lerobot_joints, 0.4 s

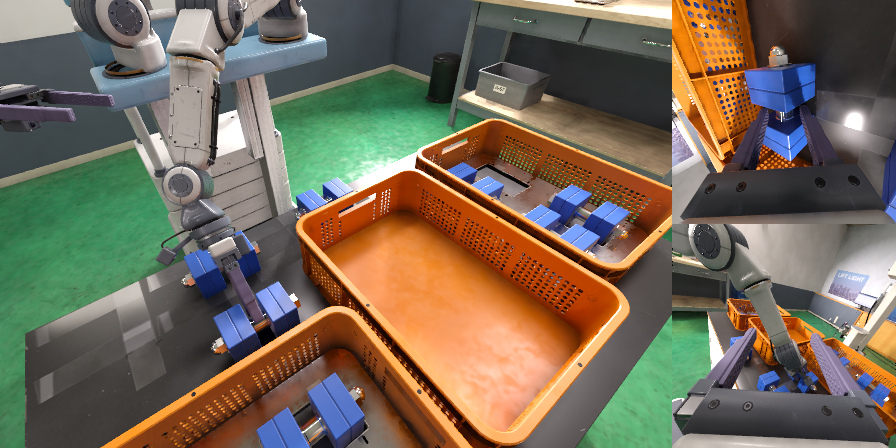R joints 72 40 132 56 90 -4, 529 -294 356, 62 78 -7, 78 -60 18, 80. L joints -47 82 60 104 -30 23, 805 -211 53, 66 0 -75, -75 0 -66, 46. Torso joints 730. Camera 1148 -256 551, -60 41 -69, 58 81 -3
{"right_j1.pos": 71.7, "right_j2.pos": 40.5, "right_j3.pos": 131.8, "right_j4.pos": 56.4, "right_j5.pos": 90.2, "right_j6.pos": -3.9, "right_grip.pos": 100, "left_j1.pos": -47.4, "left_j2.pos": 81.6, "left_j3.pos": 59.9, "left_j4.pos": 104.3, "left_j5.pos": -30.1, "left_j6.pos": 23.0, "left_grip.pos": 58, "t1.pos": 730.0}

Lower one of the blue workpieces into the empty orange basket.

{"right_j1.pos": 71.7, "right_j2.pos": 40.5, "right_j3.pos": 131.8, "right_j4.pos": 56.4, "right_j5.pos": 90.3, "right_j6.pos": -3.9, "right_grip.pos": 100, "left_j1.pos": -46.3, "left_j2.pos": 86.0, "left_j3.pos": 53.2, "left_j4.pos": 107.4, "left_j5.pos": -30.0, "left_j6.pos": 18.5, "left_grip.pos": 58, "t1.pos": 730.0}
